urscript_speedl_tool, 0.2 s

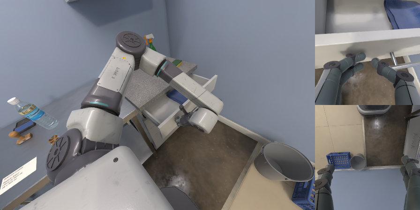R 396 170 116, 0 100 0, -67 0 74, 126, tips 0 -75 146, 12 74 147, -12 74 147. L 47 532 374, -28 74 62, 86 -9 50, 12, tips 0 16 145, 12 -12 145, -12 -15 147. Camera 1321, -13 72 68, 98 18 0

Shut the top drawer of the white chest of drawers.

speedl(in_tool([0.000, -0.001, 0.000, 0.00, 0.00, 0.00]), a=5) # right
rq_move(0) # right
set_thumb([0.000, 0.000, 0.000]) # right
set_index([0.000, 0.000, 0.000]) # right
set_middle([0.000, 0.000, 0.000]) # right
speedl(in_tool([0.138, -0.039, 0.127, 0.14, 0.57, 0.08]), a=5) # left
rq_move(225) # left
set_thumb([0.000, 0.000, 0.000]) # left
set_index([0.000, -0.006, 0.000]) # left
set_middle([0.000, 0.000, 0.000]) # left
